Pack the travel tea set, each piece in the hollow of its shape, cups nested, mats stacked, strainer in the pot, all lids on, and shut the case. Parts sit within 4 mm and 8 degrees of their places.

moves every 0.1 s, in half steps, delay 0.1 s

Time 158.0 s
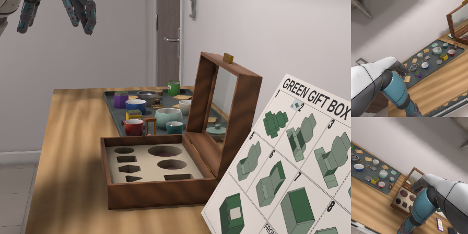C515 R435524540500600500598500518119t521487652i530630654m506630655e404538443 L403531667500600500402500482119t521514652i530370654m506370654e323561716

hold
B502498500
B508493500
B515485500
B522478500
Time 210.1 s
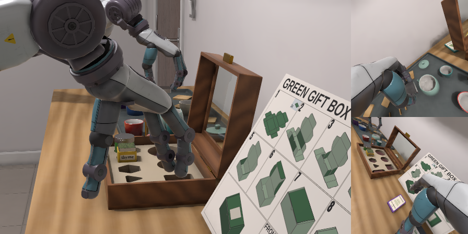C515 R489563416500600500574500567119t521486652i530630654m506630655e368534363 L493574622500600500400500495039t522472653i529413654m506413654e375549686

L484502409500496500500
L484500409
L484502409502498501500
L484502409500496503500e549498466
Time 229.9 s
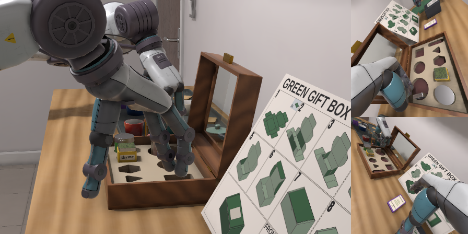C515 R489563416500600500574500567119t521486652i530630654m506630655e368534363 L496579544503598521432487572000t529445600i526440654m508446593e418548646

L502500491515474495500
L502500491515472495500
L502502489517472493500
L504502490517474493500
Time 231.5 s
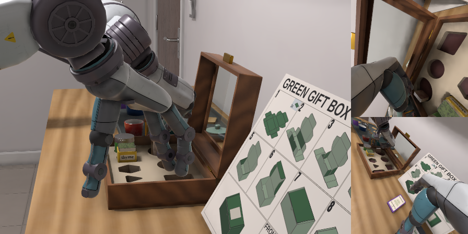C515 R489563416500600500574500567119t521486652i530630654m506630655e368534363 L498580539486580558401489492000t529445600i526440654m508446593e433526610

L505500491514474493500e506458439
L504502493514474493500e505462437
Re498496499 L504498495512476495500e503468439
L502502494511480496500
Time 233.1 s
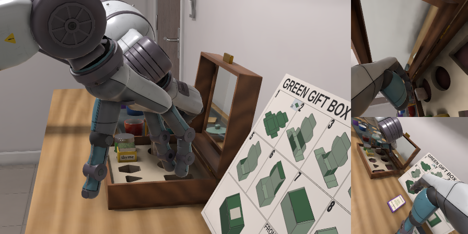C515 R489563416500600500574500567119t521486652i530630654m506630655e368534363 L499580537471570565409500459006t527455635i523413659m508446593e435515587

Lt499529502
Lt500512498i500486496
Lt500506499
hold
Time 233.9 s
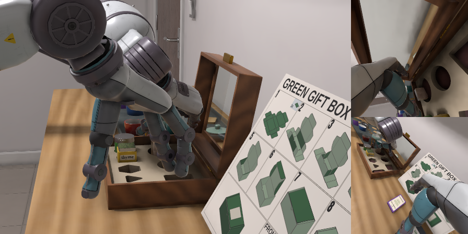C515 R489563416500600500574500567119t521486652i530630654m506630655e368534363 L499581537471570565409500459073t522507653i522382656m508446593e435516588

L492518515t500490500i500505498
L493520517t500489500i500507499
L493518517t500489500i500509500e498498517
L492516515t500490500i500510500e498488511
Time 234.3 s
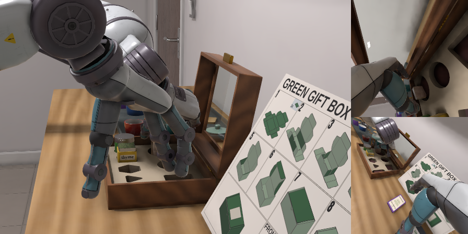C515 R489563416500600500574500567119t521486652i530630654m506630655e368534363 L498584540471570565409500459056t522493653i522389655m508446593e435517591

L494510510t500491500i500510500e497486503
L496506507t500491500i500510500e497484500
L497506503t500501500i500502500
Lt500496500i500505500m500500498
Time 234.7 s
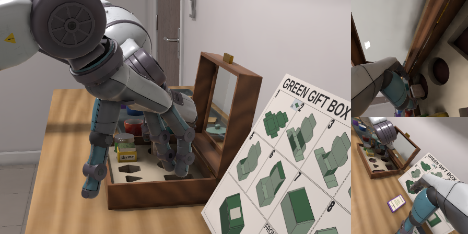C515 R489563416500600500574500567119t521486652i530630654m506630655e368535363 L496587543471570565409500459037t522481653i522401655m508446593e434515593

L502498501t500501500i500502500m501500500
Lt500496500i500504500
Lt500496499i500505499m500500499
Lt500499500i500501500m499500500
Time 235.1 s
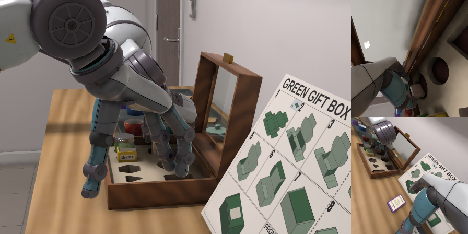C515 R489563416500600500574500567119t521486652i530630654m506630655e368535363 L496587543471570565409500459034t522480654i522405655m509446593e434514593

Lt500499500i500502500
Lt500501500i500499500m500500501
hold
Le498492499
L499502502e497484497
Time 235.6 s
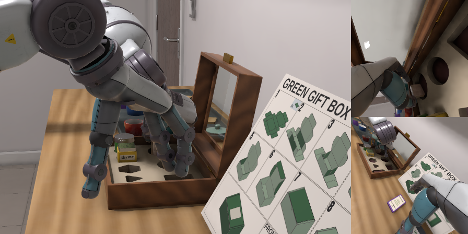C515 R489563416500600500574500567119t521486652i530630654m506630655e368535363 L496587543471570565409500459031t522478653i522407654m508446593e434514593

L499506504e496482499
L498510506e497486497
L498508506
L498506506
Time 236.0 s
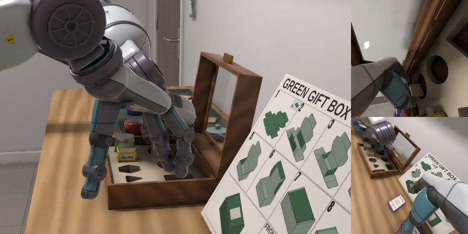C515 R489564416500600500574500567119t521486652i530630654m506630655e368534363 L496589544471570565409500459031t522478653i522407654m509446593e434511592

L496508507
L496508507e498494506
L496508507
L496508507
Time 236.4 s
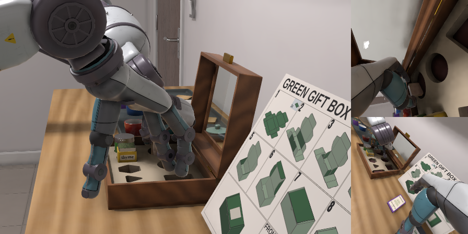C515 R489563417500600500574500567119t521486652i530630654m506630655e368534363 L495590546471570565409500459031t522478653i522407654m509446593e434511593

L496510507
L499508507
L499506507
L499504504
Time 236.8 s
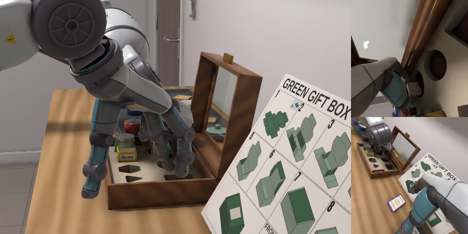C515 R489563416500600500574500567119t521486652i530630654m506630655e368534363 L495592547471570565409500459031t522478653i522407654m509446593e434511594

L499504502
hold
hold
hold
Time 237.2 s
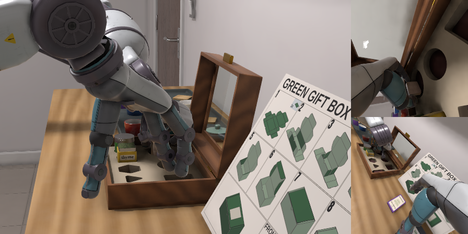C515 R489563416500600500574500567119t521486652i530630654m506630655e368534363 L494593548471570565409500459031t522478653i522407654m509446593e434512595

Lt500497500i500503500
Lt500495500i500504500
hold
Lt500496500i501504500
Lt500496500
Li500504500
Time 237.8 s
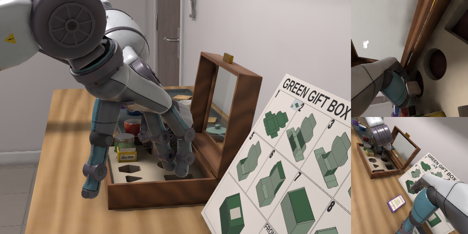C515 R489563416500600500574500567119t521486652i530630654m506630655e368534363 L494593548471570565409500459025t522473653i522410654m509446593e434512595

Lt500499500i500501500
Lt500495499i500505499m500500497
Lt500491498i501509498m500501496
L499500502
Lt500490498i501510498m500500496
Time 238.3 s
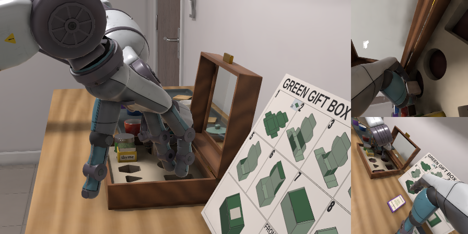C515 R489563416500600500574500567119t521486652i530630654m506630655e368534363 L494593548471570565409500459022t522472653i522412654m509446590e434512595

Lt501490498m500500496
Lm500500496
L501494498m500500496
L501486498
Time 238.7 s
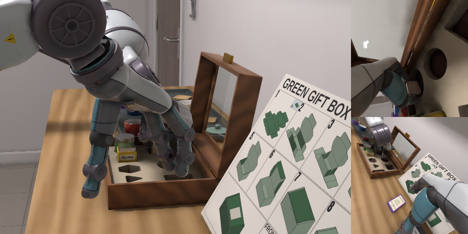C515 R489563416500600500574500567119t521486652i530630654m506630655e368534363 L494593548471570565409500459021t521471653i522412654m509446585e434512595

L500474497m500500496
L500464497e493470499
L500462497491500498500m500499497e489452504
L495466496481502494500e483450528
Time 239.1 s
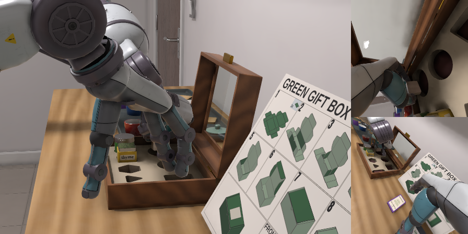C515 R489563416500600500574500567119t521486652i530630654m506630655e368534363 L494587547471570565409500459021t521471653i522412654m509446581e433508595

L491470498473502492500
L491474498471502491500
L493474496471504491500m500499499
L490476496470504492500e481488564
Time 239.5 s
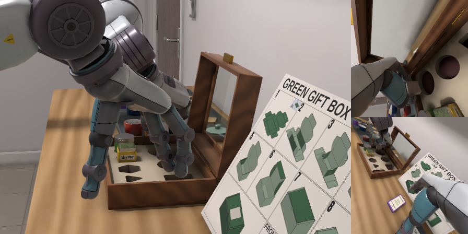C515 R489563416500600500574500567119t521486652i530630654m506630655e368534363 L493581546476582552408498460022t522471653i522412654m509445579e430501604

L490476496470502492500
L490476496471502491500
L490484496471504491500
L487490497470504492500
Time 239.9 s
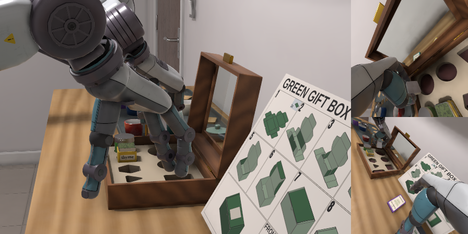C515 R489563416500600500574500567119t521486652i530630654m506630655e368534363 L491576544483593534407496464022t522471653i522412654m509444579e426499618

L486496495470504492500
L484500494470502492500e483536562
L483502493470502492500
L483502493471504491500
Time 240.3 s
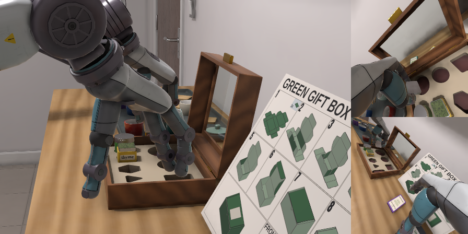C515 R489563416500600500574500567119t521486652i530630654m506630655e368534363 L489575542490599513406495467022t522471653i522412654m509444578e422504631

L484500494471504491500
L483504495470504492500
L483504495470504492500
L483504495471504491500e472534553
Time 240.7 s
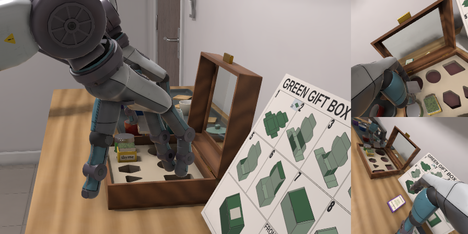C515 R489563416500600500574500567119t521486652i530630654m506630655e368534363 L485576539497600491404495471022t522471653i522412654m509444578e417511644

L483504493471504491500
L483504493470504492500
L483506493470504492500
L484504494470502492500e469540545
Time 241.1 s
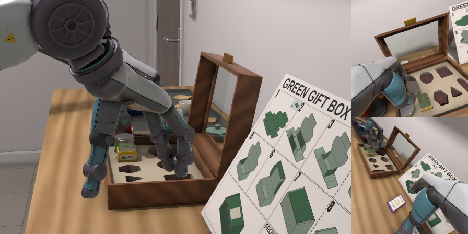C515 R489563416500600500574500567119t521486652i530630654m506630655e368534363 L481576537503595470403495475022t522471653i522412654m509444578e411520655

L484504494470502492500
L483504493471504491500
L483506493471504491500
L484506494470504489500
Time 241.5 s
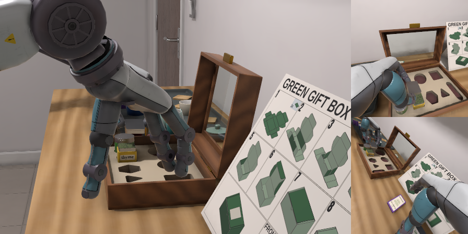C515 R489563416500600500574500567119t521486652i530630654m506630655e368534363 L478577535508586450402497479022t522471653i522412654m509444578e405529664

L485508492471504491500
L487516494474504493500e469550526
L491522495481502494500
L496528499
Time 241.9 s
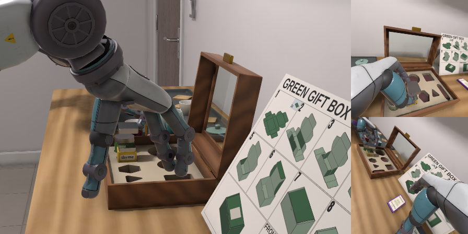C515 R489563417500600500574500567119t521486652i530630654m506630655e368534363 L475578532511574434402499482022t522471653i522412654m509444578e398541670

L497530497497500500500
L498524499
L500516500
hold
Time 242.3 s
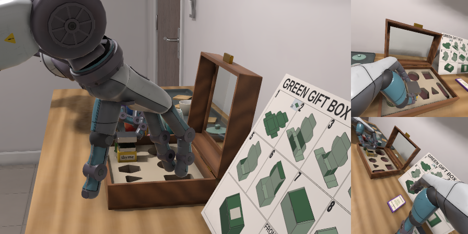C515 R489563416500600500574500567119t521486652i530630654m506630655e368534363 L474584532512571431402499482022t522471653i522412654m509444578e396547671

hold
hold
L500502500
L500504500498500499500
L500508500
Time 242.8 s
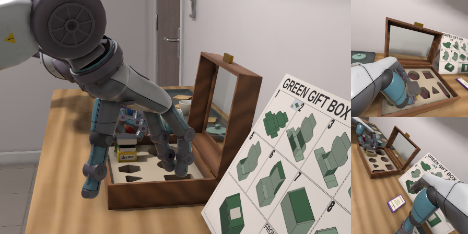C515 R489563416500600500574500567119t521486652i530630654m506630655e368534363 L474584532512571431402499482022t522471653i522412654m509444578e396547671

L500508500498500499500
L500506500
hold
L500502500
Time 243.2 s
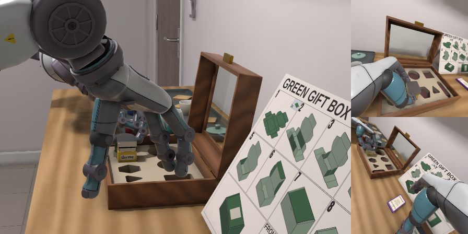C515 R489563416500600500574500567119t521486652i530630654m506630655e368534363 L474586532513570430402500482022t522471653i522412654m509444578e396549671

L500504500e502498501
L500506500
L500506500
L500506500
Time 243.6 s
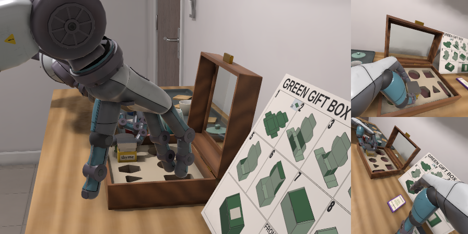C515 R489564416500600500574500567119t521486652i530630654m506630655e368534363 L474587532513570430402500482022t522471653i522412654m509444578e396549671

L500508500
L500506500
L500506500
hold
